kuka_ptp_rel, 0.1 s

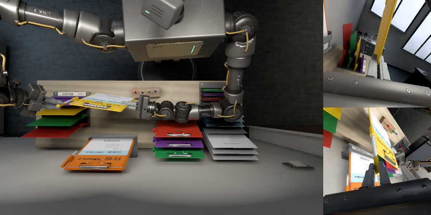R joints 26 120 -12 114 -64 58 76, 325 -470 1294, 15 54 -83, -78 58 24, 11. L joints 54 6 -88 104 -9 1 -110, 327 -247 1106, -20 -98 1, -95 19 26, 3. Torso joints 831. Base. Camera 391 -56 2106, -4 -1 -100, 6 100 -1

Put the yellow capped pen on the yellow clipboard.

R: PTP_REL {A1 2.25, A2 -1.25, A3 -2.58, A4 1.52, A5 -0.06, A6 -1.78, A7 0.09}
R: GRIP(0.0)
L: PTP_REL {A1 0.00, A2 -0.05, A3 -0.01, A4 -0.05, A5 -0.01, A6 -0.01, A7 0.00}
L: GRIP(0.5)
